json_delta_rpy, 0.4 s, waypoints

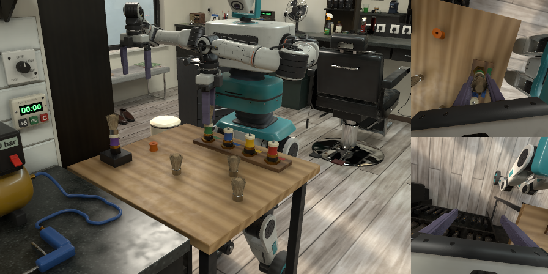R 256 -422 180, 0 0 -100, 0 100 0, 128. L 346 33 96, 0 0 -100, -96 -28 0, 37. Base. Camera 1379 803 542, -74 -56 -37, -61 80 0

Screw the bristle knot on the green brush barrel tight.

{"right": {"position": {"x": 0.0, "y": 0.0, "z": -0.2}}, "left": {"position": {"x": -0.5, "y": -0.2, "z": -1.0}, "rotation": {"roll": -0.2, "pitch": 0.2, "yaw": 0.2}, "grip": 0.46}}
